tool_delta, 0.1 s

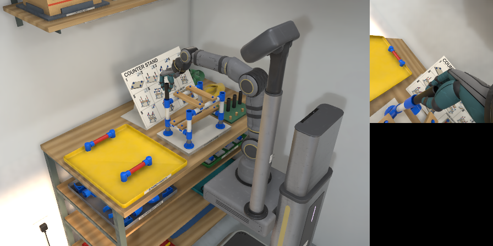R -80 833 1483, -4 100 0, -81 -3 58, 12, tips 13 26 104, 18 51 105, 3 49 105. Base. Camera 1097, 0 57 82, 100 0 0

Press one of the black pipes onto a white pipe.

R499500507499501500488t501508498i499494498m500498499 B500500500
